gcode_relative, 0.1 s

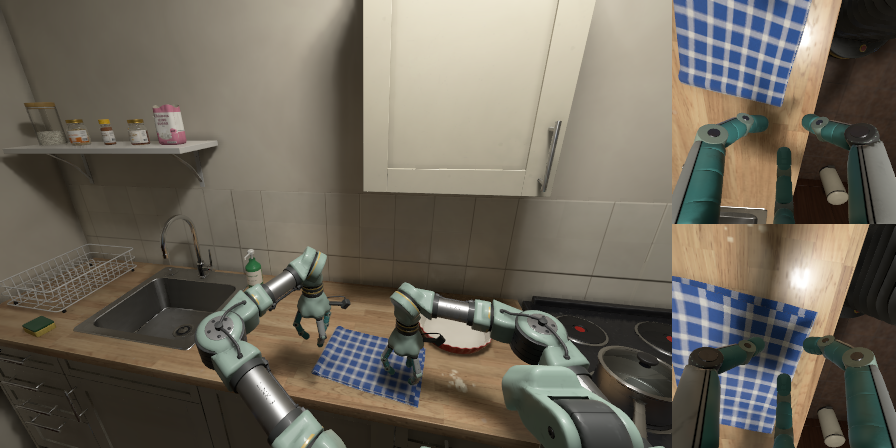R 463 161 76, 0 0 -100, -92 40 0, 49, tips 0 -33 147, 28 16 146, -28 16 146. L 460 416 160, 0 -1 -100, -80 -60 1, 42, tips 0 31 146, 24 -14 145, -24 -14 145. Camera -209 175 786, 90 23 -37, 23 -97 -3

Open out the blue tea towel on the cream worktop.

T1 G91 G1 X0.2 Y-0.7 Z0.0
T2 G91 G1 X0.3 Y-0.7 Z0.1 A0.0 B0.0 C0.0 S50.2
